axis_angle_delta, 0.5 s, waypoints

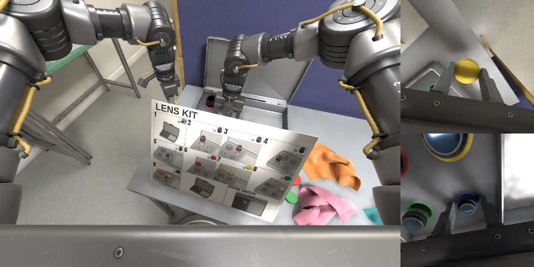R 556 -109 46, -13 4 -99, -30 -95 0, 43. L 593 121 113, 0 0 -100, 92 39 0, 43. Base. Head 0 54. Camera 123 0 548, 58 0 -81, 0 -100 0

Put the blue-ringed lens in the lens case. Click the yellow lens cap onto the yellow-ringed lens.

right position: 0.0 0.0 5.5; rotation: 0.52 -0.79 0.33 0.1
left position: 0.0 0.0 5.5; rotation: 0.36 -0.93 0.09 0.1; gripper: 3.3
base: 0.0 0.0 0.0
